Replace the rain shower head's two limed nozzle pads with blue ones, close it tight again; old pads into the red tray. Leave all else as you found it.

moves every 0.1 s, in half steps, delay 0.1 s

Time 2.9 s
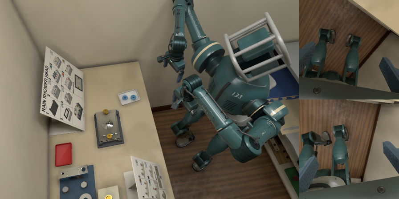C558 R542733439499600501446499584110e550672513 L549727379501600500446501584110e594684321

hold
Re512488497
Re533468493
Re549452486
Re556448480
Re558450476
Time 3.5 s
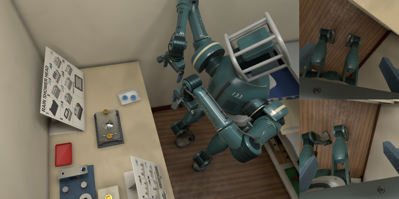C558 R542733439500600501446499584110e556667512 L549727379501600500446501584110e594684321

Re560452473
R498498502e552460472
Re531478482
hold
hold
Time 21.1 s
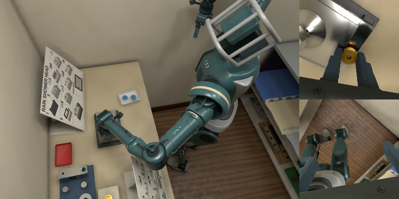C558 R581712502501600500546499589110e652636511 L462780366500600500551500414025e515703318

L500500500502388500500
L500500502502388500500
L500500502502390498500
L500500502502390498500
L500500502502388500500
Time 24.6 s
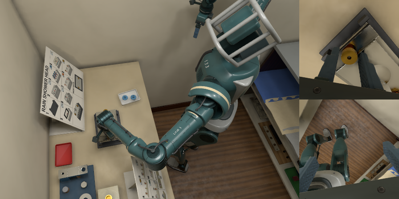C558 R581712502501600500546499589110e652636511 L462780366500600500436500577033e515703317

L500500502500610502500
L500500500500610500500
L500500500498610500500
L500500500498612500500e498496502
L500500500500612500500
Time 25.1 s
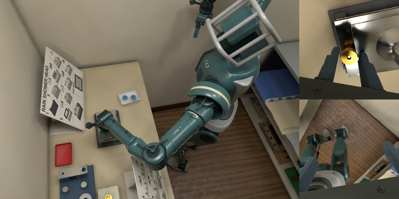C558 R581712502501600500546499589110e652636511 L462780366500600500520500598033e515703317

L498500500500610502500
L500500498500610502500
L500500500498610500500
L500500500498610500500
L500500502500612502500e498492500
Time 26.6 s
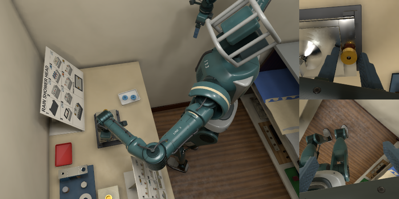C558 R581712502501600500546499589110e652636511 L462780365500600500483500401033e515702317

L500502500500516500500
L500500500500462500500
L500500500500420500500
L500500500500398498500
L500500500500390498492
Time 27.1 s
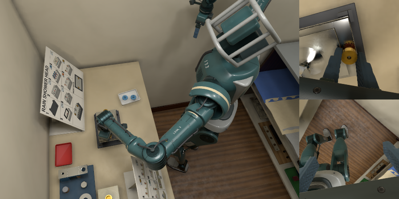C558 R581712502501600500546499589110e652636511 L462780366500600500484500401025e515702318

L500500500502390498500
L500500500502390500500
L500500500500388500500e500496500
L500500500500388500500
L500500500502390500500
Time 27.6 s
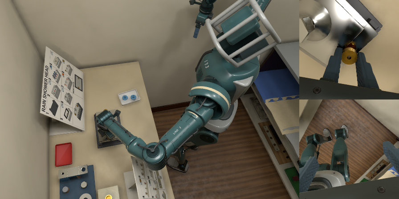C558 R581712502500600500546499589110e652636511 L462780366500600500574500433024e515703318

L500500500502390500500
L500500500502390500500
L500500500502390498500
L500500500502388498500e498492500
L500500500500388498500
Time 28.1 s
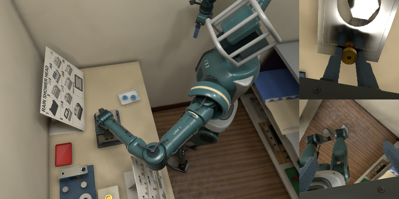C558 R581712502501600500546499589110e652636511 L462780365500600500597500526024e515703317

L500500500500388498500
L500500500502390498500
L500500500502390500500
L500500500502388500500
L500500500502388498500
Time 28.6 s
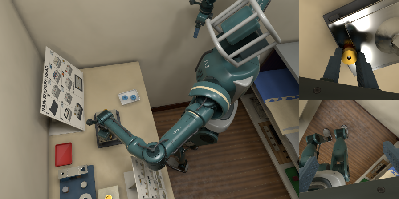C558 R581712502501600500546499589110e652636511 L462780366500600500539500592024e515703317

L500500500502390498500
L498500500502390500500
L498500500502390500500e500492498
L500500500502388500500
L500500500502388500500
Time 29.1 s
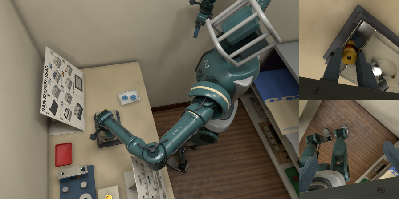C558 R581712502501600500546499589110e652636511 L462780366500600500443500582024e515703318

L500500500502390500500
L500500500502390500500
L500500500500392500500
L500500500500406500500
L500500500500428500500
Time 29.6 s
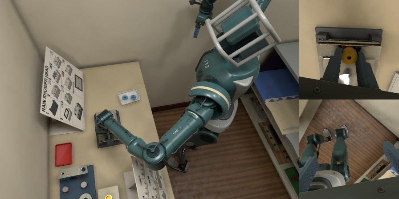C558 R581712502501600500546499589110e652636511 L462780366500600500400500497024e515703317

L500500500500460500500
L500500500500484500500
hold
hold
L500500500500528500515
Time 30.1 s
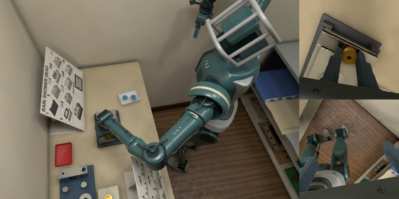C558 R581712502501600500546499589110e652636511 L462780366500600500411500454024e515703317

L500500500500558500509
L500500500500584500500e500496500
L500500500500600500500
L500500500500608500500
L500500500500610500500
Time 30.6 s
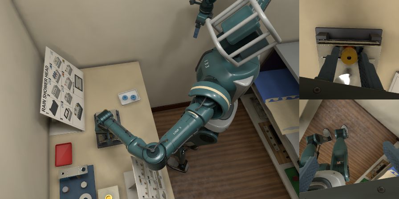C558 R581712502500600500546499589110e652636511 L462779366500600500400500508033e515703317

L500500500500612502500
L500500498498612502500e498492500
L500500500498610502500
L500498502500610500500
L502500500500610500500
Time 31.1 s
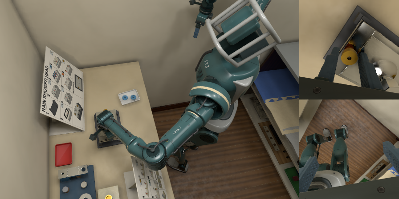C558 R581712502501600500546499589110e652636511 L462779366499600500453500588033e515702317

L500500498498610500500
L500500500498612502500
L500500500500612502500
L500500500500610500500
L500500500498610500500e498496502
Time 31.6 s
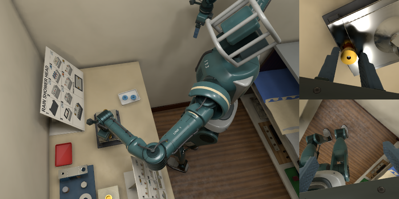C558 R581712502501600500546499589110e652636511 L462779366500600500540500592033e515703317

L500502500498610502500
L498500500500610502500
L500500500500610500500
L500500500498612500500
L500500500498612502500
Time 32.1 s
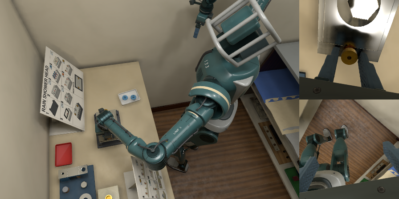C558 R581712502501600500546499589110e652636511 L462779366500600500600500506033e515703317

L500500500500610502500e498492500
L500500500500610500500
L500498500500610500500
L500500500498610500500
L500500500498610502500
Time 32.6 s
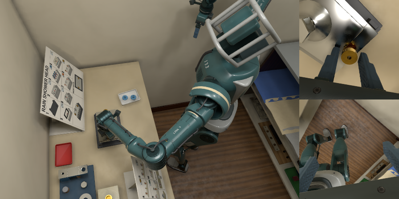C558 R581712502501600500546499589110e652636511 L462779366500600500559500419033e515702318

L500500500500612502500
L500500500500608500500
L500500500500592500500
L500500500500568500485
L500500500500516500500
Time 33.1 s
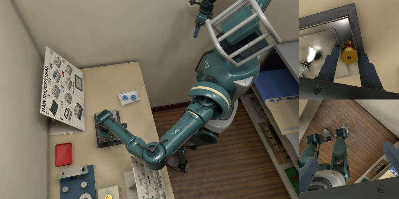C558 R581712502501600500546499589110e652636511 L462779366500600500468500405033e515703318

L500500500500462500500e498494502
L500500500500420500500
L500500500500398500500
L500500500500390500492
L500500500502390500500
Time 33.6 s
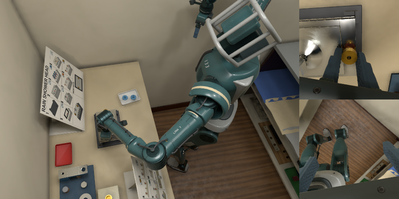C558 R581712502500600500546499589110e652636511 L462779366500600500503500400025e515702318

L500500500502390500500
L500500500502390498500
L500500500502388498500e498492500
L500500500502388500500
L500500500500390500500
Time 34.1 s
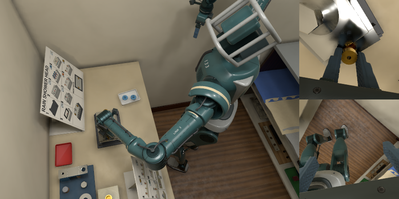C558 R581712502501600500546499589110e652636511 L462779366500600500586500449025e515702318

L500500500500390500500
L500500500502390500500
L500500500502388500500
L500500500502388498500
L500500500502390498500
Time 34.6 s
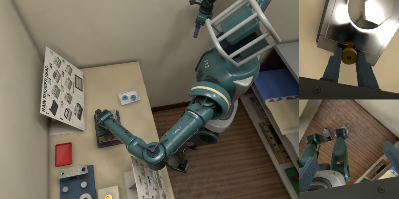C558 R581712502501600500546499589110e652636511 L462779366500600500589500545025e515703317

L500500500502390498500
L500500500502388498500e498496502
L500500500502388498500
L500500500502390498500
L500500500502390500500
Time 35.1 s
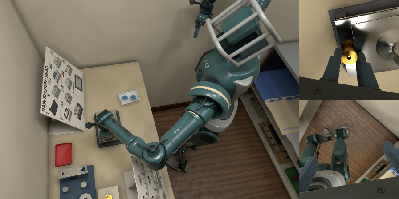C558 R581712502500600500546499589110e652636511 L462779366500600500510500600025e515703317

L500500500502390500500
L500500500502388500500
L500500500502388500500
L500500500502390500500e500492498
L500500500502390500500
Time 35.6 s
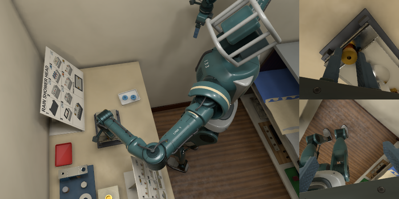C558 R581712502501600500546499589110e652636511 L462779366500600499421500562025e515703317

L500500500502390500500
L500500500502392500500
L500500500502406500500
L500500500502428500500
L500500500500458500500
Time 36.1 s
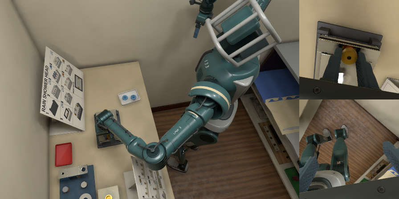C558 R581712502501600500546499589110e652636511 L462779366500600500404500472025e515703317

hold
hold
hold
L500500500500528500515
L500500500500556500508
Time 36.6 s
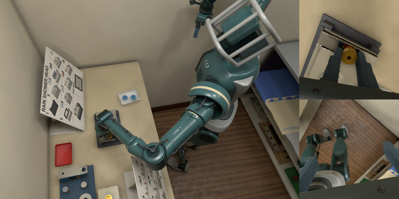C558 R581712502501600500546499589110e652636511 L462779366500600500411500454025e515703317

L500500500500584500500
L500500500500600500500
L500502500500608500500e498496502
L500502500498610502500
L500500500500612502500
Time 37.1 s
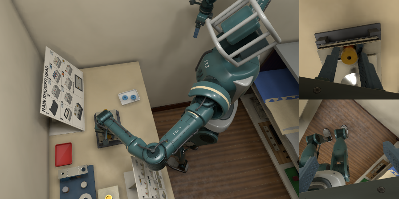C558 R581712502501600500546499589110e652636511 L462779366500600500402500517033e515703317

L500500500500612500500
L500500500498610500500
L500500500498610502500
L500500500500610502500e498492500
L500500500500610500500
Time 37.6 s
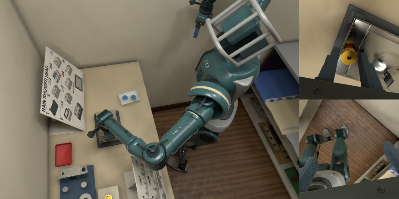C558 R581712502501600500546499589110e652636511 L462779366500600500462500592033e515703317

L500498500498610500500
L500500500498610500500
L500500500500612500500
L500500500500612500500
L500500500500610502500
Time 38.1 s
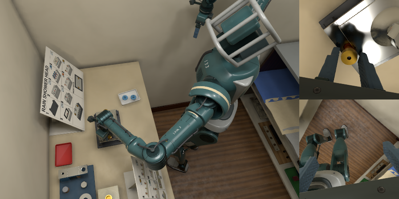C558 R581712502501600500546499589110e652636511 L462779366500600500565500576033e515703317

L500500500500610502500
L500500500498610502500
L500500500498610502500e498496502
L500500500500612500500
L500500500500612500500
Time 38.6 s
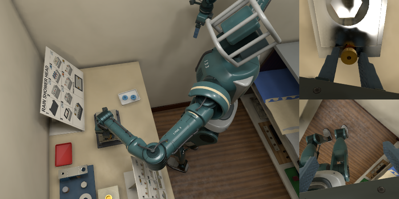C558 R581712502501600500546499589110e652636511 L462779366500600500600500496033e515703317

L500500500498610502500
L500500500500610502500
L500500500500610500500e498492500
L500500500500610500500
L500498502500610502500
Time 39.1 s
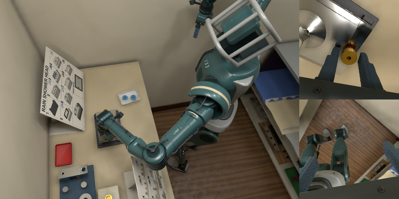C558 R581712502501600500546499589110e652636511 L462779366500600500550500413033e515702317

L500500500498608502500
L500500498498594502500
L500500500500568500485
L500500500500514500500
L500500500500462500500
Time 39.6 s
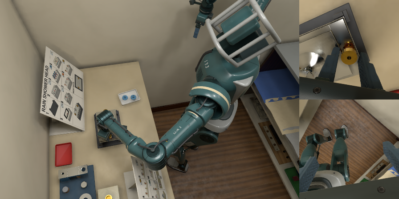C558 R581712502501600500546499589110e652636511 L462779366500600500458500409029e515702317

L500500500500420500500
L500500500500398498500
L500500500502390498492
L500500500502390500500e500492498
L500500500502390500500
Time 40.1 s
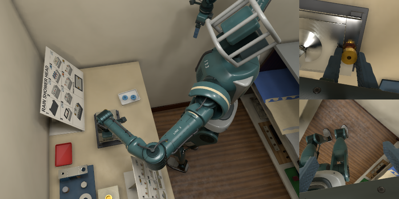C558 R581712502501600500546499589110e652636511 L462779366500600500524500403025e515703317

L500500500502390498500
L500500500502390498500
L500500500502388500500
L500500500500388500500
L500500500500390500500
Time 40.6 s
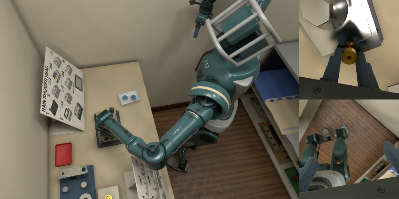C558 R581712502501600500546499589110e652636511 L462779366500600500595500467025e515702317

L500500500502390500500
L500500500502390498500e498496502
L500500500502388498500
L500500500500388498500
L500500500500390498500
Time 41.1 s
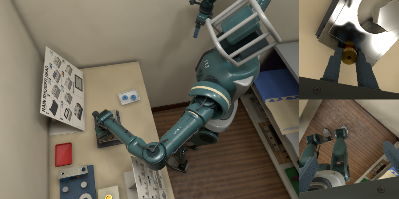C558 R581712502500600500546499589110e652636511 L462779366500600500578500562025e515702317

L500500500500390498500
L500500500502390500500
L500500500502388500500
L500500500502388500500e500494498
L500500500502390498500
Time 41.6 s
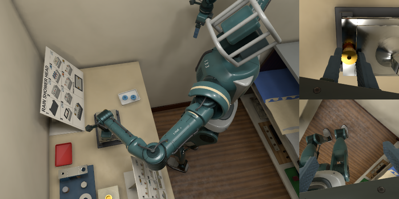C558 R581712502501600500546499589110e652636511 L462779366500600499490501599025e515703317

L500500500502390498500
L500500500502390500500
L500500500502388500500
L500500500502388500500
L500500500502390500500
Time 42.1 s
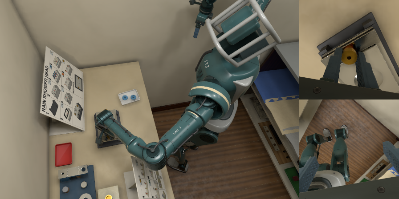C558 R581712502501600500546499589110e652636511 L462779366500600500411500545024e515703317

L500500500500394500500e500498500
L500500500500408500500
L500500500500428500500
L500498500502458500500
L500496500
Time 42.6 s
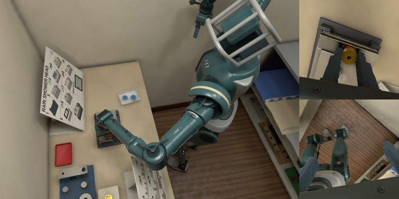C558 R581712502500600500546499589110e652636511 L462779366500600500406500466024e515703317

L500496500500498500500
hold
hold
hold
L500486500500504500500
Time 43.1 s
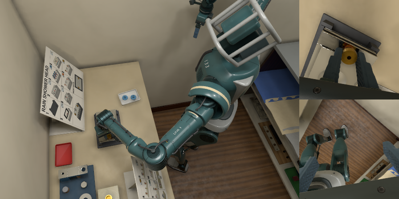C558 R581712502501600500546499589110e652636511 L462778366500600500411500455024e515703317

L498474500500512500500
L490472496500534500500
L479480493500556500500
L457494487498578500500e483494516
L440508482498594500500
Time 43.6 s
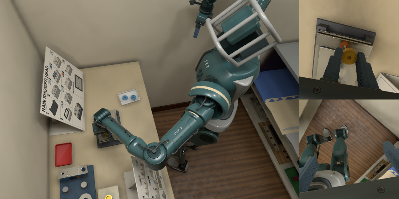C558 R581712502501600500546499589110e652636511 L459773364500600500401500483025e515702317

L426518478500602502500
L425528476500604502500
L429538477500608502500
L438546482498610502500
L454554487498606502500
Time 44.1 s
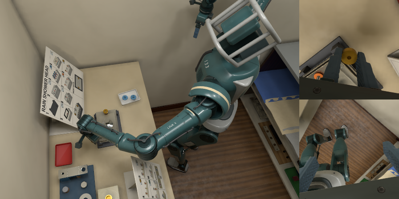C558 R581712502500600500546499589110e652636511 L440780359501600500428500569025e507705327

L467560489500600502500e481526542
L481558493500584502500e487524532
L490548496498564502500e494520523
L498536500498540502500
L500524500500520500500
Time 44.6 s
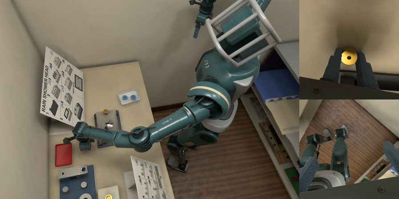C558 R581712502501600500546499589110e652636511 L434794357500600500494500600025e502712337

L500512500
hold
hold
L500504500500500500515
L500504500500500500514
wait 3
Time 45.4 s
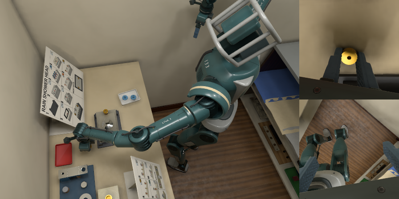C558 R581712502500600500546499589110e652636511 L434796357500600500499500600025e501714339

hold
L500500500
hold
hold
hold
L500482500500502500500
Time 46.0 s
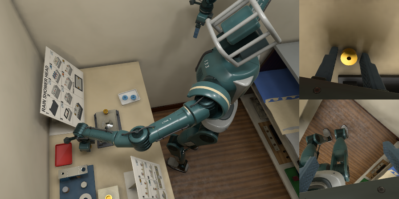C558 R581712502501600500546499589110e652636511 L434796357500600500499500600039e501714339

L500462500500508500505
L500436500500530500500
L502418502500556500500
L505402509500578500497
L511398522500592500500
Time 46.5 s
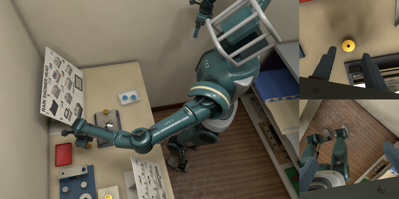C558 R581712502501600500546499589110e652636511 L434784357500600500520500598044e503709335

L522420552500598500500e506468487
L534450580500600500500e498478500
L542478604498598500500e492488513
L549494615498594500500e484496526
L550500619500592500500e481500533
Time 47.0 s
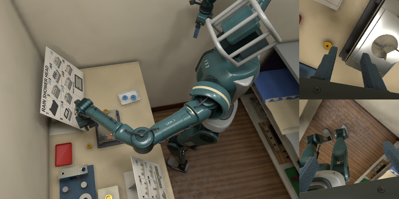C558 R581712502501600500546499589110e652636511 L442767376500600500592500539041e503702332

L549504615500590500500e480502539
L541512598500584500500
L533522576500574500500
L519528548500556500500
L509528522500536500500
